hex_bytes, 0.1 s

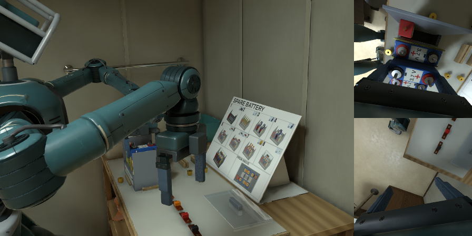R 2 287 606, 0 100 -1, 57 1 82, 110. L -143 397 1141, 0 100 0, 94 0 34, 100. Base. Camera 1289, -1 23 97, 100 5 0

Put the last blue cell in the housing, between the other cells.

8008008008008008000008048098478008008002EB800800800
